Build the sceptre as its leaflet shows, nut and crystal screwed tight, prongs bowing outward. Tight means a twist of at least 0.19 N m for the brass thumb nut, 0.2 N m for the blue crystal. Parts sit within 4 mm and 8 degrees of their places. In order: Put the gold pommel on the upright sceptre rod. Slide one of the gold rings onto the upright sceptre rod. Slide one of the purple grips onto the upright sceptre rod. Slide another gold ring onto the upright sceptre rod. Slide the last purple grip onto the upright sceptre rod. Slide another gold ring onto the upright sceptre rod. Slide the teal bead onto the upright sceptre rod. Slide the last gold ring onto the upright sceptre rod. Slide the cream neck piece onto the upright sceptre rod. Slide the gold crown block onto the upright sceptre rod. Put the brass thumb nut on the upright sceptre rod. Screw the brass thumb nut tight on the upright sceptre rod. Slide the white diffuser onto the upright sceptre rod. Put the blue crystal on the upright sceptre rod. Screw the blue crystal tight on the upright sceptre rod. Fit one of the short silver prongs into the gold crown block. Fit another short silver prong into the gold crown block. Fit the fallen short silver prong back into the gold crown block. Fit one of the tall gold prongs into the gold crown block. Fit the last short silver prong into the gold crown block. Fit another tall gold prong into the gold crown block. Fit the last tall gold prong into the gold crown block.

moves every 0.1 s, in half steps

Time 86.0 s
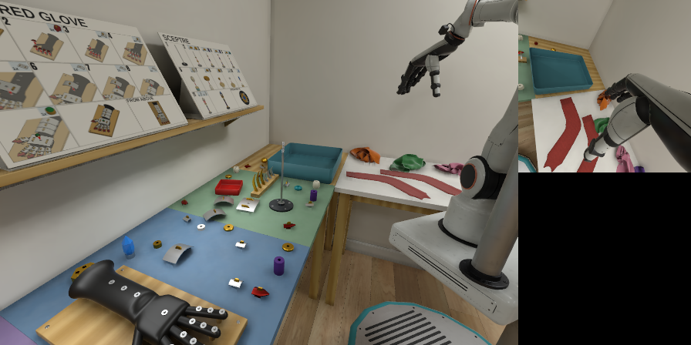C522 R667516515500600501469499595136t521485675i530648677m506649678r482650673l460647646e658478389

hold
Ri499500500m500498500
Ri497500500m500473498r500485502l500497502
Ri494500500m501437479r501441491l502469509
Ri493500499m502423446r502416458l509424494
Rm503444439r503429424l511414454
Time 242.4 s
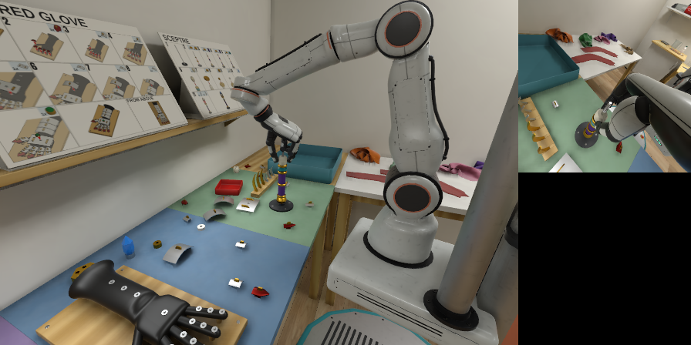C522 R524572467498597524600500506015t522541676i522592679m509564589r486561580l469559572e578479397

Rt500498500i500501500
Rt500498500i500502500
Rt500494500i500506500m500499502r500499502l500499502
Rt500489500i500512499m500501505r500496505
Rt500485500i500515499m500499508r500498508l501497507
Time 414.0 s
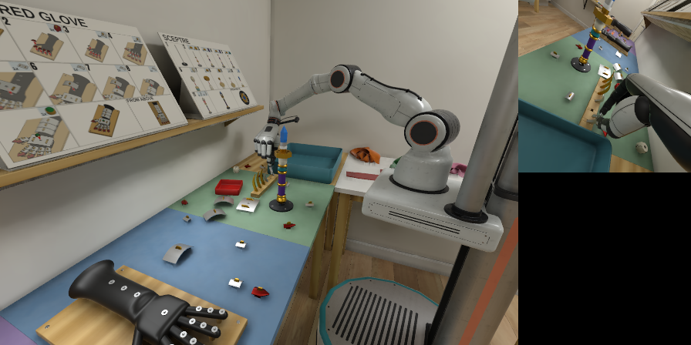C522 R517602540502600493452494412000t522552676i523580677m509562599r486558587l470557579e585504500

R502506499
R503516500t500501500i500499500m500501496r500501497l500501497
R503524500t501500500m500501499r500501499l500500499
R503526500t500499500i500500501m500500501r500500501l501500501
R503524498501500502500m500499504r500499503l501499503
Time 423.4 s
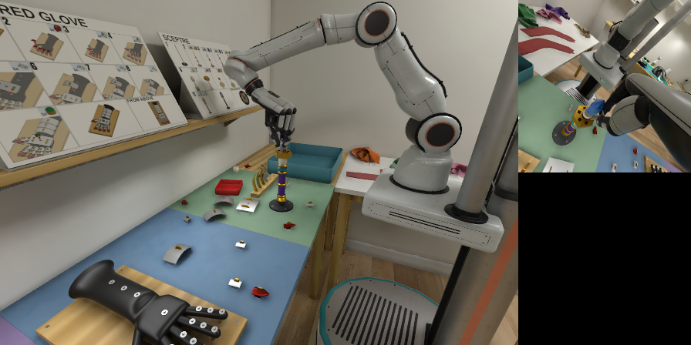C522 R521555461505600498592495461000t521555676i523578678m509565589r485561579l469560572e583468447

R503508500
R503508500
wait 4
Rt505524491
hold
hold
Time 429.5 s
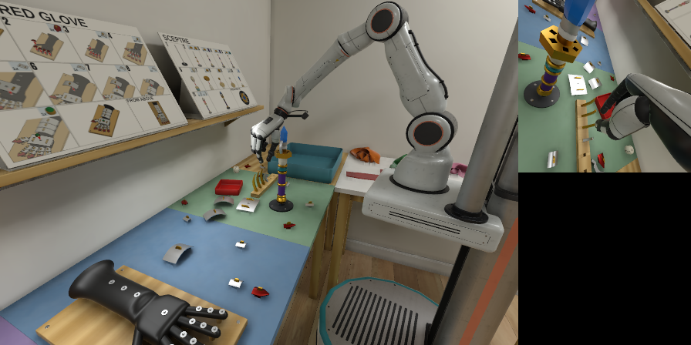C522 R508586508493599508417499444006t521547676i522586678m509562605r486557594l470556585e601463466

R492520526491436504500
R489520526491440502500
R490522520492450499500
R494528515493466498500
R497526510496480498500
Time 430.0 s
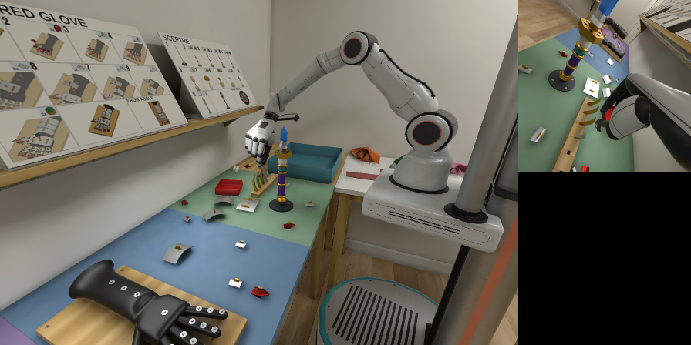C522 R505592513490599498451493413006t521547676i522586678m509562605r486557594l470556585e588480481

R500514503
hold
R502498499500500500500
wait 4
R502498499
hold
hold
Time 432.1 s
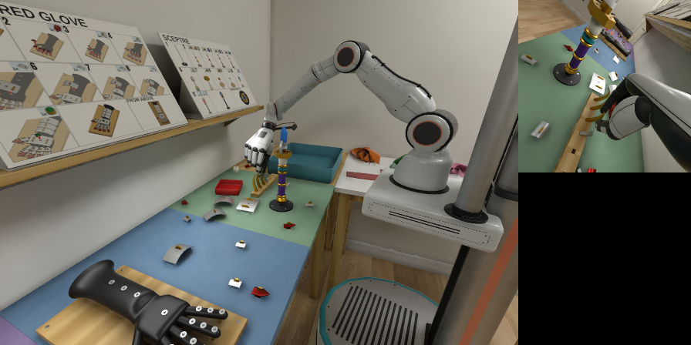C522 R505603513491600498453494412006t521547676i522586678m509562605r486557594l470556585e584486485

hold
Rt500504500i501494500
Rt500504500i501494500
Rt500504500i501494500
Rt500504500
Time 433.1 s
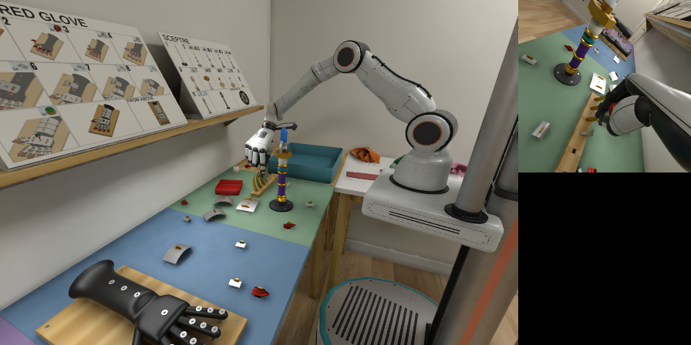C522 R505603513491600498453494412000t522560674i532565675m509562600r486557590l470556581e584486485

R502480499t501514495i495490495m500500496r500500496
R497450500501500504500t505515495i498487494m500500496r500501496l500501497
R507420492503502508500t507516494i500486493m500500496r500501496l500501497
R524402482507506512500m500500496r500501496l500501497
R538398467509506516500m500500496r499501496l500501497
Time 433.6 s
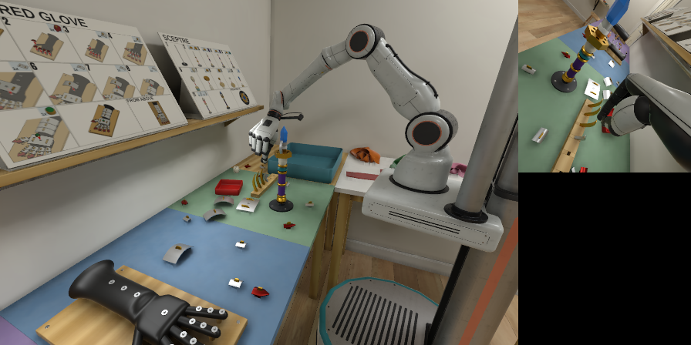C522 R509587510484599503451495413000t513562673i526563673m509562593r486558583l470558575e591475478

R550410450509500516500t511516495m500501496l500501497
R500502500500500500500r499502498
Rt511515495i501489495m500502498r500502498l500501499
R486532515
Ri502488495r500502499
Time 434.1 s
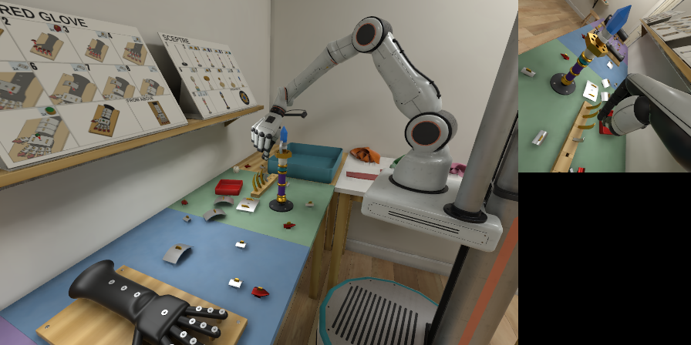C522 R510585509483598504451495413000t510562673i525563674m509564589r486560580l469559572e595471475

Rt513516495
Rt513515495r499501499
R507510520494498499500l500500499
R518522544490496500500t513520493i503484492
R524540572486494498500t513521492i503483491
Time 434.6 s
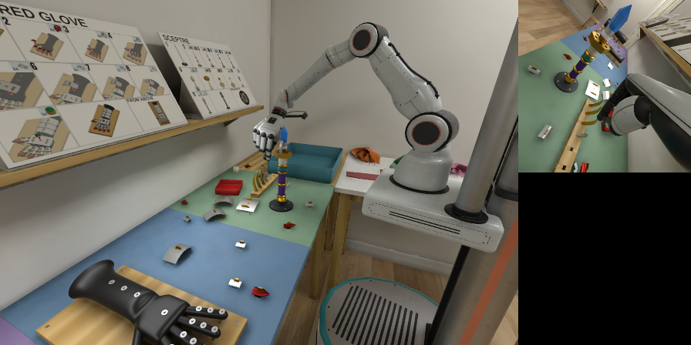C522 R512588515483599499453491412000t510562673i526562674m509564589r485561579l468560572e594474479

R522552586483492498500l501500500
R512558586486490495500
R503558578491488492500i503484492
R494558569499486488500
R487562562512482483500
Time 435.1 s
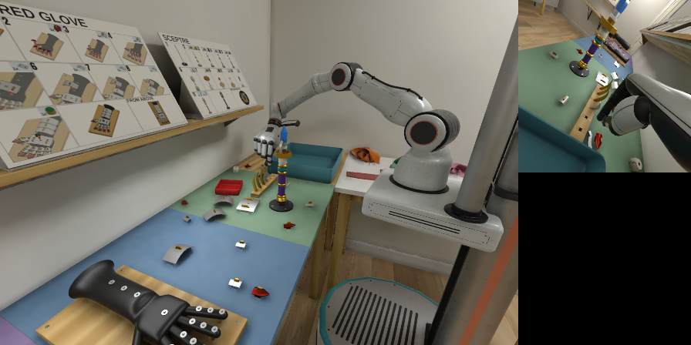C522 R514603537491599489462486408000t511563673i526561674m509564589r485561579l469560572e586502499

R483558550521482482500
R486550528520488487500
R494538512514494495500
R498518501
R500504500
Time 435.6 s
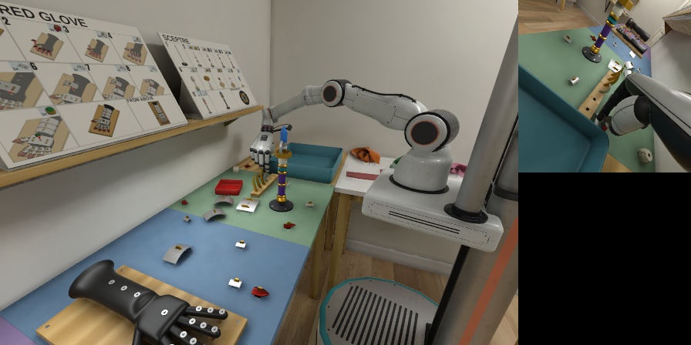C522 R512613543500600499469499405000t511563673i526561674m509564589r485561579l469560572e579517501

hold
hold
Rt513520493i503485492l500500501
Rt512510497i500496497m500498505r500499502l501499502
Rt510496502i498512503m500497511r500497509l501497507
Rt508489504i497518504m500499509l502496510
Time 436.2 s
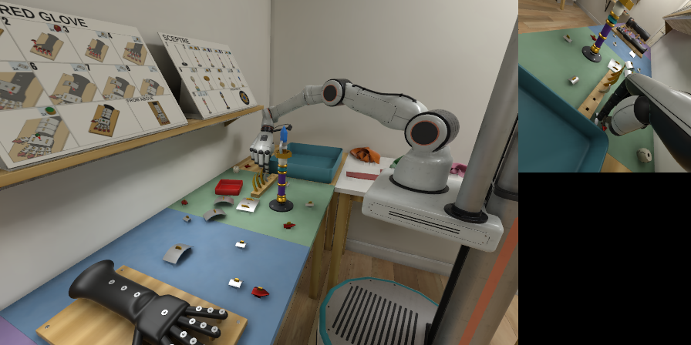C522 R512613543499600500469499405000t510562673i525563674m509562594r485559582l469558574e580516501

Ri497519504m500500505r500498511l501498509
Rt508490503m500500503l501499505
Rt507495501m500500503r500499504l500500503
Rm500500503r500500502
Rm500500503
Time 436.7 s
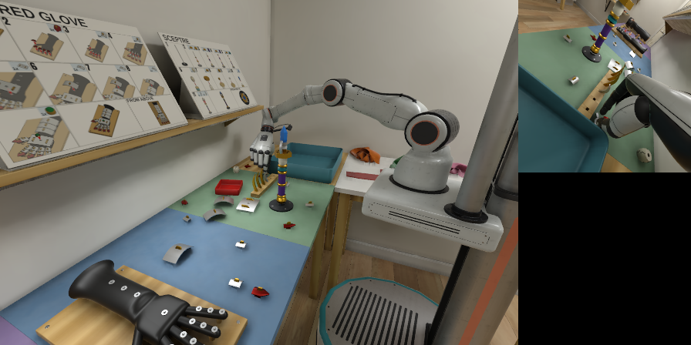C522 R511613543499600500469499405000t521551676i523582678m509562602r486557593l469555584e579516501

Rm500500503
Rm500500503l501500500
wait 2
Rt500502500i500497500
Rt500504500i500496500
hold
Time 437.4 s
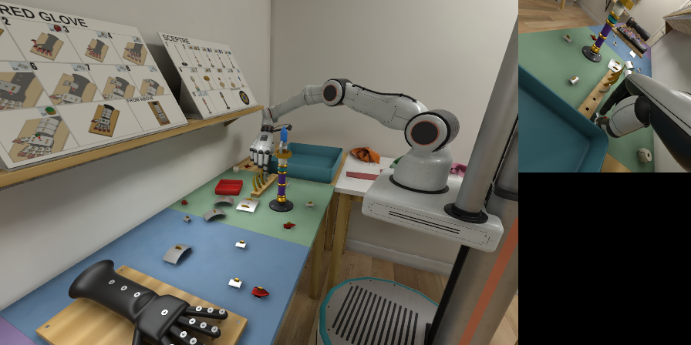C522 R512613543499600500469500405000t521553676i523580678m509562605r486557594l470555585e579516501

Rt500503500i501496500
Rt500503500i501496500
Rt500503500i501496500
Rt500503500i500496500
Rt500500499i500499500
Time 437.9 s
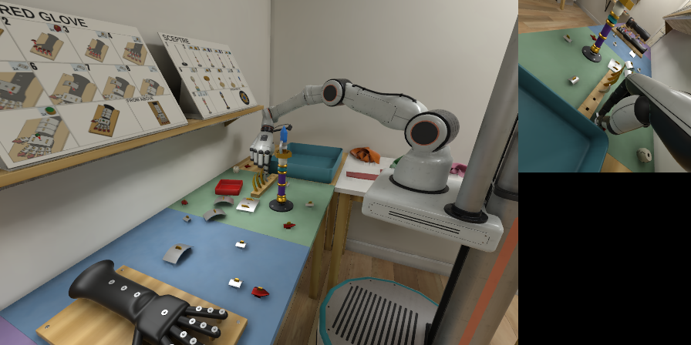C522 R512613543499600500469499405000t521557677i524576679m509562606r486557594l470555585e580516501

Rt501509497i501490496m500500498r500500498l500500498
Rt502520493i504480492m500499495r500500496l501500496
Rt503529489i505471487r500500496
Rt503529488m500500495r500500496l501501496
Rm500500495r500500496l501501496
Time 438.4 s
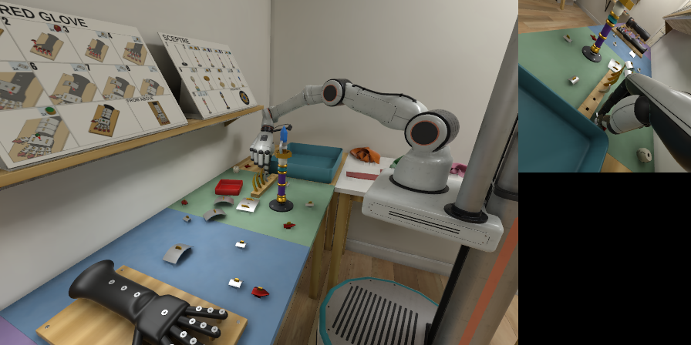C522 R512613543499600500469499405000t522559676i525573678m509561600r486557589l470556580e580516501

R502500499i504472487r500501496
R499502498m500500496r500501496l500501497
R499506498m500500496r500501496l500501497
R498508497m500500496r500501496l500501497
R500510497m500500496r500501496l500501497
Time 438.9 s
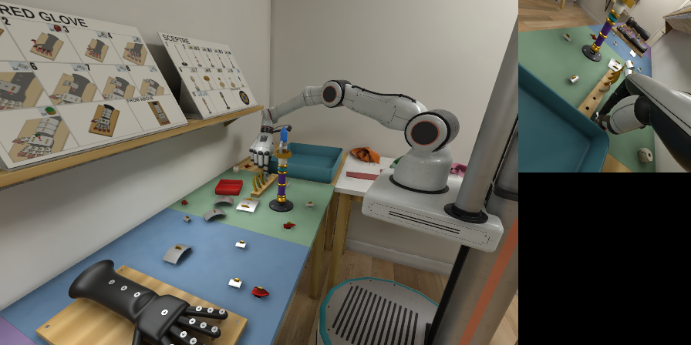C522 R511615543499600500469499405000t521559676i524573678m509562593r486558583l470558575e579517501

R500508497m500501497r500501497
R500508497m500501497r499502498l500501498
R500508497m500502498l500501499
R502508499r499502499
R502498499r500502499
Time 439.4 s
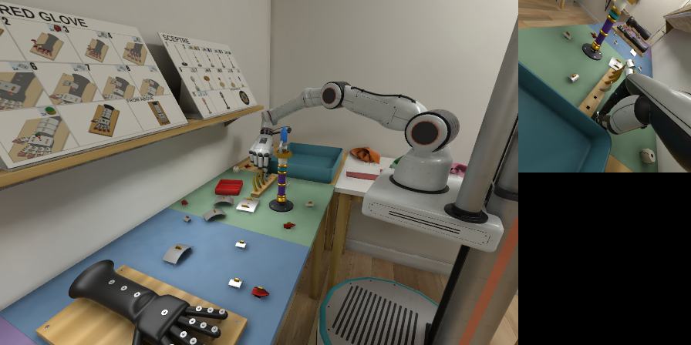C522 R511617542499600500469499405000t521559676i524573678m509564589r485560580l469559572e579519501

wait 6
R502500499
R502502499
R502504499
R500504497502504499500
R499502496502516499500
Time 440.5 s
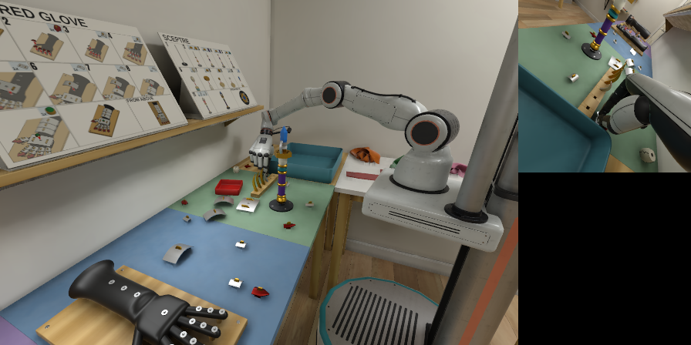C522 R511617542500600500466500406000t521559676i524573678m509564589r486561579l469559572e579518501

R498502491500526500500
R498502491501530502500
R498502491501532502500
R498502491501532502500
R498502491501532502500
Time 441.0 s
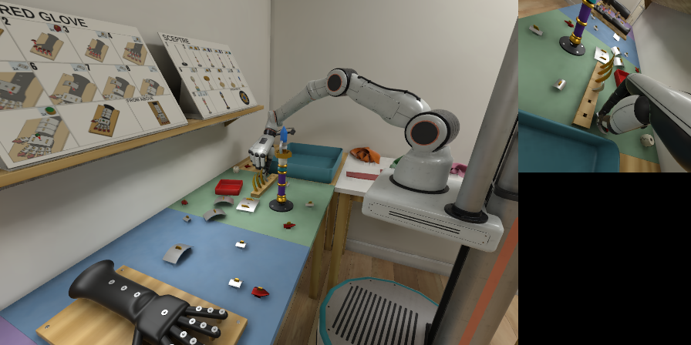C522 R510617541500600500443500418000t521559676i524573678m509564589r486561579l469559572e582507499

R498500491501530502500
R497500490501532502500
R496500488501532502500
R496500485500530503500
R494500482500528503500
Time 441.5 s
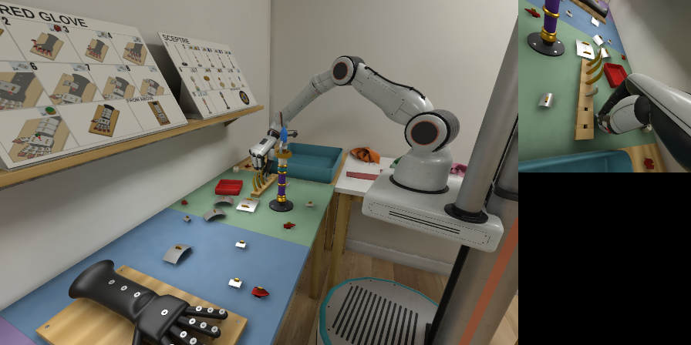C522 R508617537500600500420500440000t520559676i524573678m509564589r486561579l469559572e585497495

R492500479501524502500
R490502477501516502500
R490502477501510502500
R490502477
R489502476500502500500
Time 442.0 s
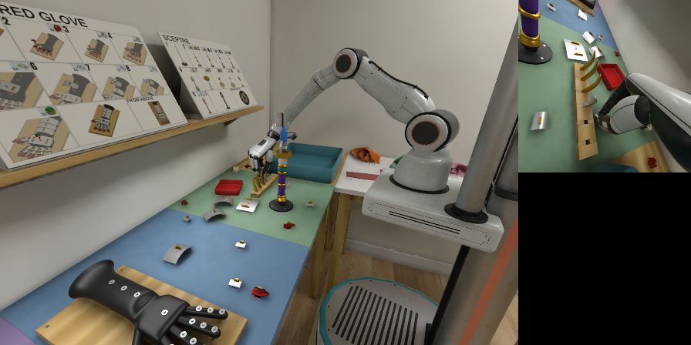C522 R505617532500600501414500449000t520559676i524573678m509564589r486561579l469559572e585491491

R489502476500502500500
R489502478
R486502481
R482502483
R479502488
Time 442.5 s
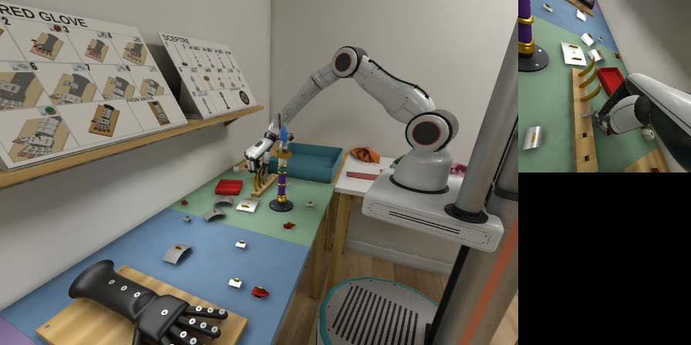C522 R501617527500600501413501450000t520559676i524573678m509564589r486561579l469559572e584490488

R478502494
R477502500500500503500
R477502502
R477502502
R476502505
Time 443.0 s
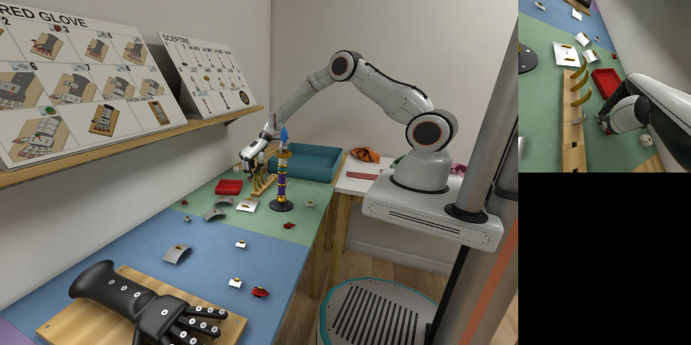C522 R495617527500600501413500450000t520559676i524573678m509564589r486561579l469559572e581493488

R478502507
R478502507
R478502507
R480502507
hold
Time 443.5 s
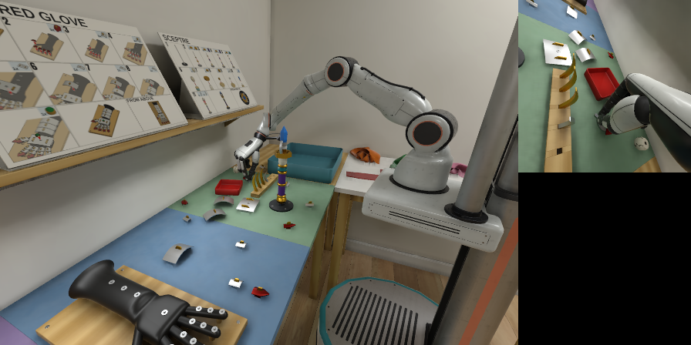C522 R489617529500600500413500450000t520559676i524573678m509564589r486561579l469559572e578498489

R498502501
hold
hold
R502502499500500500500
R507494502500506503500t504524490i505475489m500500501r500500501l500500501
R515486506500514510500t503510495i502491495m500500503r500499502l501499502
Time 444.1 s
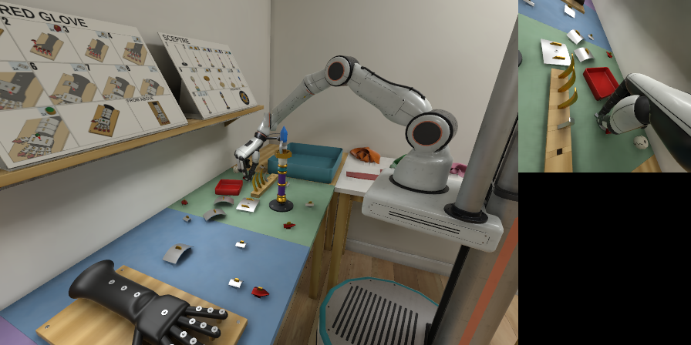C522 R489616530498600500412499453000t520559676i524573678m509564590r486561580l468559573e578497489

R523476518502528513500t501494500i499507499m500500508r500498507l501498506
R531472532501544512500t501488501i499513500m500498509r500497508l501497507
R528470541501546504500i498511501m500499507
R517466547498540494500m500500504r500500503
R505464541497530490500m500500503r500500503l501500502
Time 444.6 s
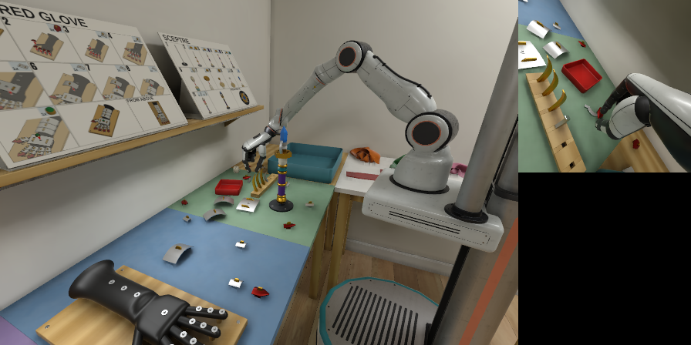C522 R495609539496600501401496488006t521547677i522585678m509563600r486558589l469556580e586486487

R502470533498520491500i500501500m500500503r500500503l501500502
R502482519498510494500m499500503r500500503l500500502
R502492506500504497500m499500503r500500503l500500503
Rr500499502
Rm500499502r500499502
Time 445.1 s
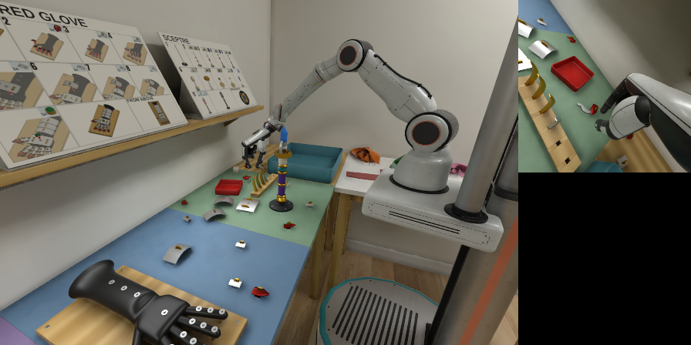C522 R495606543499600500400499495006t522547677i522586678m508562604r486558593l469556584e587485486

Rl501499501
R500500500499508498500t500502500i500499500
R500504500498526497500t500506498i500495498m500500498r500500498l501500499
R500506497498540494500t500502500i500499500m500501500r499500500l501500500
R500506497497548492500t500506499i500495499m500500498r500500498l500500498
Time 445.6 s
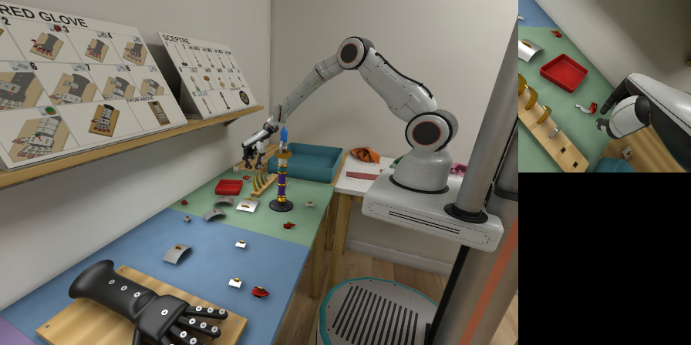C522 R495607543502600498401503517001t522550676i522584677m509562604r486557593l470555584e586483484

R498504497498548494500t501510497i502491497m500500495r500500496l500500496
R499504498500544493500t500498501i500502501m500500501r500500501l500500501
R498500497501538494500i499505502
R498496497501534494500m500500503r500500503l500500503
R498494497502530496500m500500501
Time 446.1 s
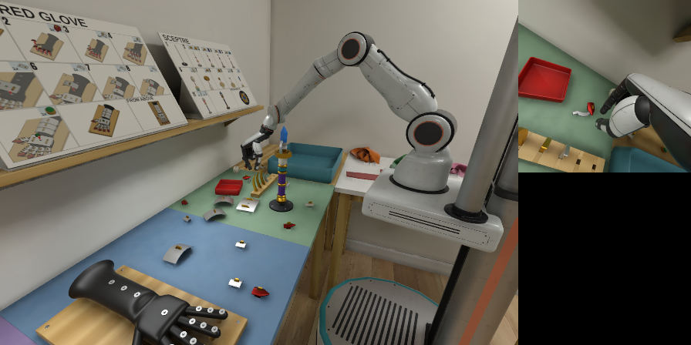C522 R495608542506600493415508552003t522549677i522584678m509562605r486557594l469555585e585481479

R498496497502528496500
R496496495502530496500
R496496495503530498500
R498496497503530500500
R496496495503530500500
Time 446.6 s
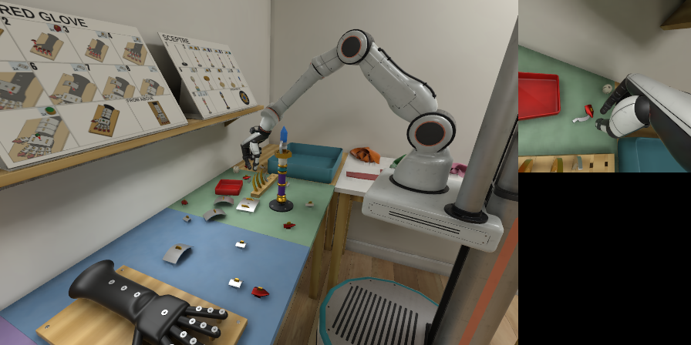C522 R493608541504600492433509574003t522549677i522584678m509562605r486557594l469555585e583480475

R496496495504532502500
R495498494506534501500
R495502494505536504500
R491506494505542506500
R490508497506548508500
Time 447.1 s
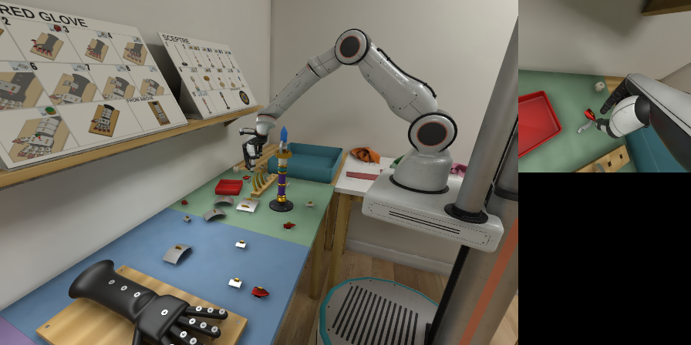C522 R491608540498600494459505591003t522549677i522584678m509562605r486557594l469555585e579480471

R486510498506550508500
R483514498504552509500
R486514498504546509500
R490510497503532508500
R496506498504518505500
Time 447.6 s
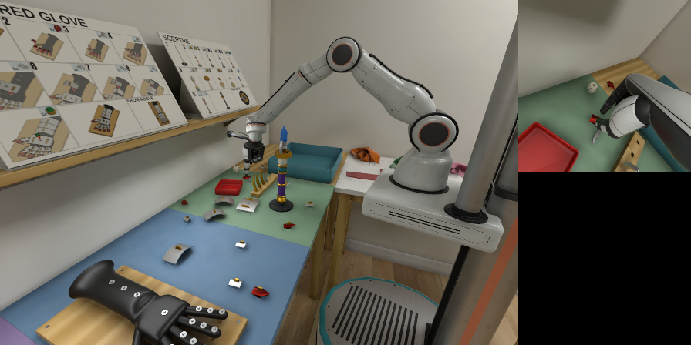C522 R487612540488599500501500600003t522549677i522584678m509562605r486557594l469555585e572486468

R499502498501508502500
hold
hold
hold
R503500500
R503506500
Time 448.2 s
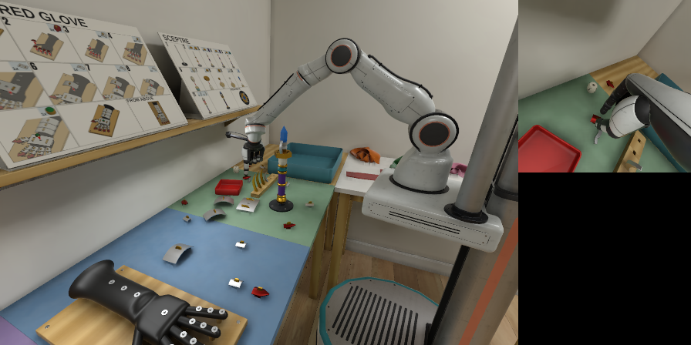C522 R486612539488599500503500600003t522549677i522584678m509562605r486557594l469555585e571487468

R503508500
R501508502
R501508502
R503510500
R503508500
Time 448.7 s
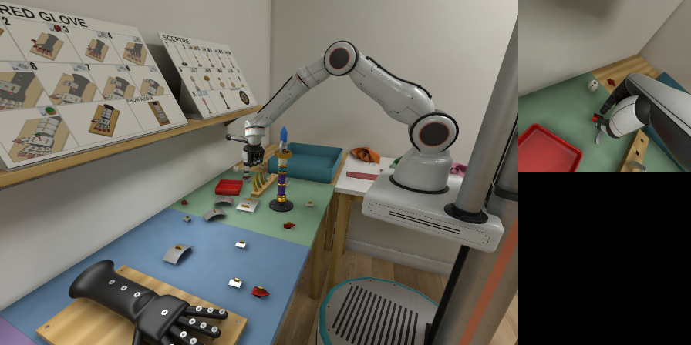C522 R486616540488599500503500600003t522549677i522584678m509562605r486557594l469555585e570488468

R502506499
R502504499
hold
hold
Rt500503500i500498500
Rt500507500i501495500
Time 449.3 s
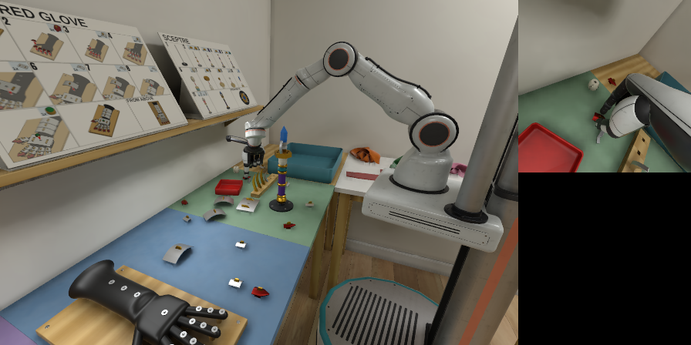C522 R486617540488599500503500600001t522550677i522584678m509562605r486557594l469555585e570489469

Ri501494500
Rt500506500i501494500
Rt499505500i500494500
Rt500501499i500498499
Rt501505498i501495498m500500499r500500499l501500499
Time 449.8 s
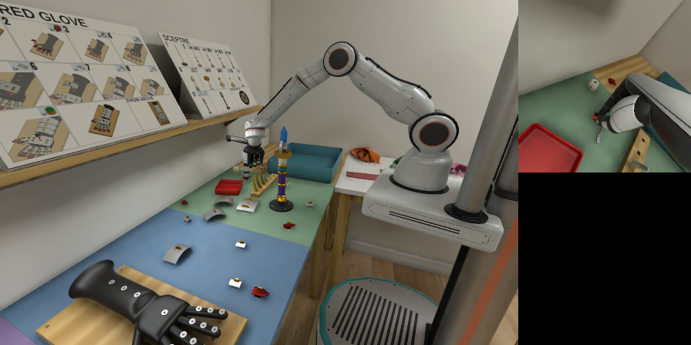C522 R486616540488599500503500600000t521555677i523578679m509562605r486557594l469555585e570489468

Rt501510496i502491496m500500495r500500496l501501496
Rt501512496i502489496
Rm500500495r500500496l501501496
Rm500500496r500500496l501501496
Rm500500496r500500496
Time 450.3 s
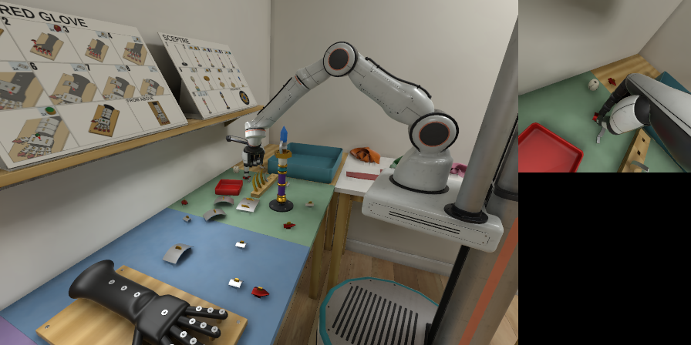C522 R486617540488599500503500600000t522557676i523577678m509562598r486557587l470557579e570489469

Rm500500496r500501496l500501497
Rm500500496r500501496l500501497
R503494500m500500496r500501496l500501497
R503486500m500500496r499501496l500501497
R502482499m500501496l500501497
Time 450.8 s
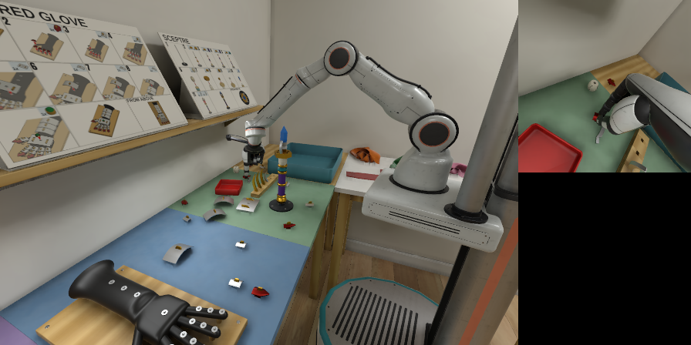C522 R486615540487599501503500600000t522557676i523577678m509562592r486558582l469559574e570488468

R502482499r499502498
R503488500
hold
Rm500501499r500502499
hold
R502498499500498500500
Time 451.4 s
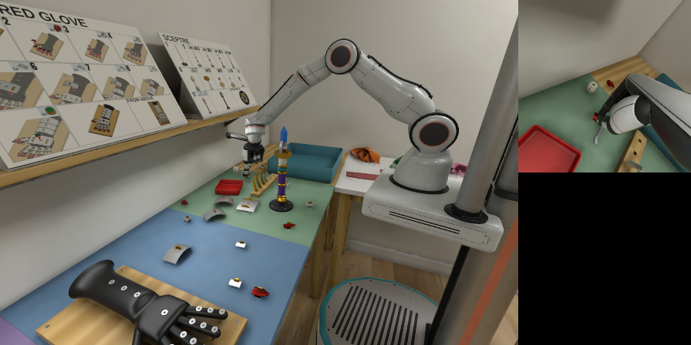C522 R486613540488599500503500600000t522557676i523577678m509564589r486561580l469559572e571487468

R507492502499486498500
R516484508496468495500
R524482512494456492500
R525482514493450490500
R525486514494452492500
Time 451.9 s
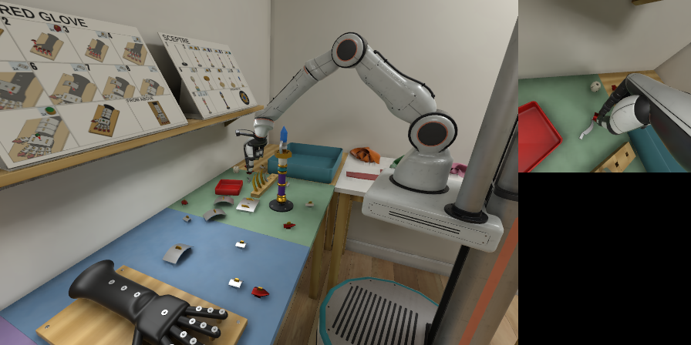C522 R491610542496600494469505595000t522557676i523577678m509565589r486561580l469559572e577482471

R522490513494458495500
R521494512492464496500
R517496512493468498500
R516500511493470498500
R514504509494472499500
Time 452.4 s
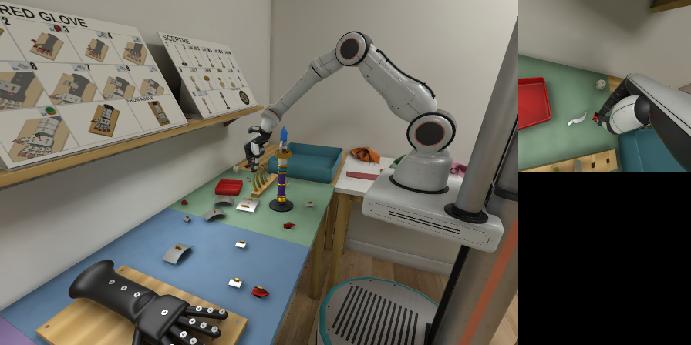C522 R496609545503599489441511580000t522557676i523577678m509565589r486561580l469559572e582481476

R515506506494472502500
R516506505495472504500
R517504502499474506500
R516506501500474507500
R516506498499476508500
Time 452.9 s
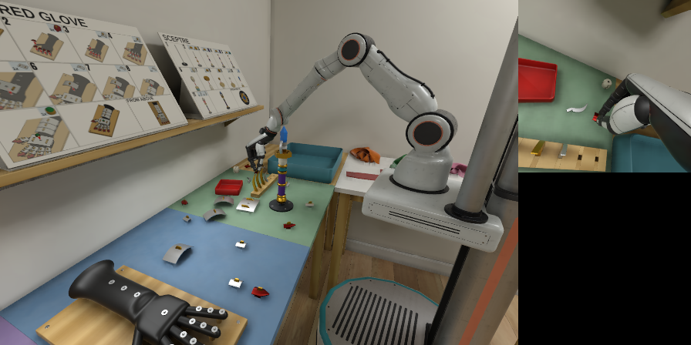C522 R500611546503599489422510562000t522557676i523577678m509565589r486561580l469559572e585481480

R514506499499478508500
R514506499500478510500
R515508496500478510500
R516508498498480511500
R513504498498482511500
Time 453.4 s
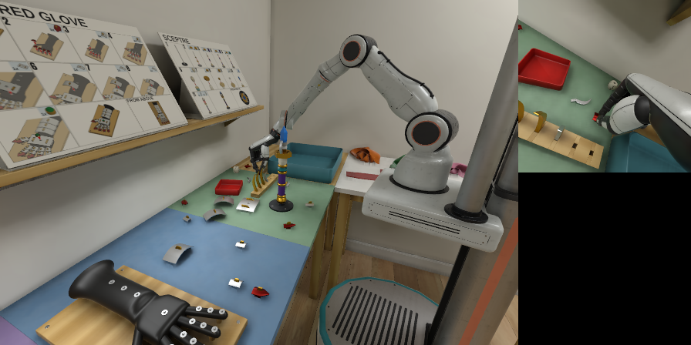C522 R503614546497599489411502545000t522557676i523577678m509565589r486561580l469559572e589482484

R510502497500488510500
Rt502511497
R502500499
hold
hold
R503500500
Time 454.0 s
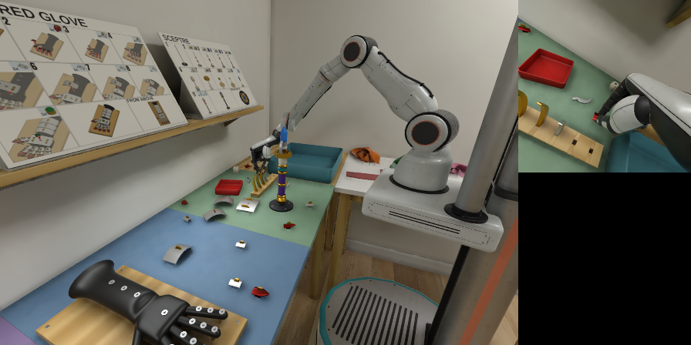C522 R504614545495599489409500541000t522557677i523577678m509565589r486561580l469559572e590482486

R503502500
R502506499
R502508499
R502508499
R502508499
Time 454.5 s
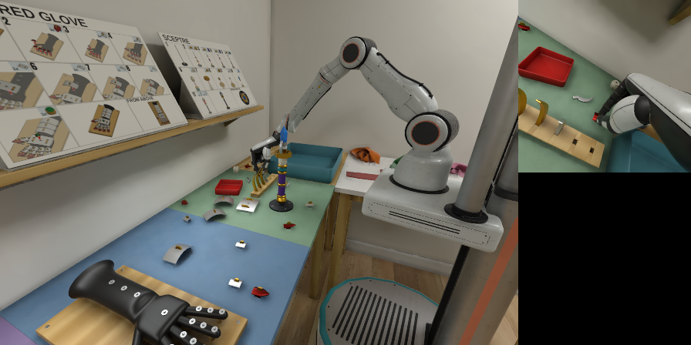C522 R504616546495599489409500541000t522557677i523577678m509565589r486561580l469559572e589483486

R502508499
R502498499
hold
hold
hold
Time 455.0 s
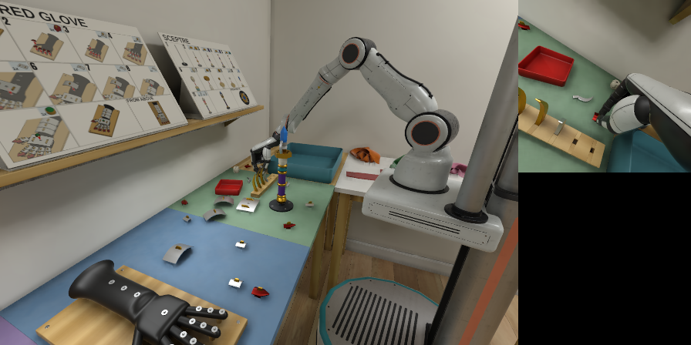C522 R504617546495599489409499541000t522557677i523577678m509565589r486561580l469559572e589483487

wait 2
Rt502510497i501491497
Rt501504499i501496499
Rt500499500i500501500
hold
Rt500498500i500502500
Rt500498500
